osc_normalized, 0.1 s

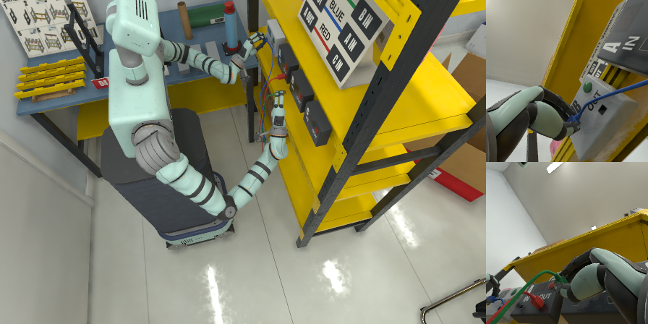R 489 -35 1065, 30 95 11, 6 -14 99, 9, tips 15 31 103, 18 51 105, 4 53 105. L 516 257 1084, 94 35 0, 0 0 -100, 10, tips 14 -29 104, 18 -51 105, 4 -51 105. Base. Camera 229 -717 1829, 8 50 -86, 97 -23 -5

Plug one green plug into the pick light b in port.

[0.000, 0.000, 0.000, 0.000, 0.000, 0.000, 1.00, 0.000, 0.000, 0.000, 0.000, 0.000, 0.000, 0.000, 0.000, 0.000, 0.006, 0.000, 0.001, 0.000, 0.001, 0.014, 1.00, 0.000, 0.000, 0.000, 0.000, 0.000, 0.000, 0.000, 0.000, 0.000, 0.000, 0.000, 0.000]
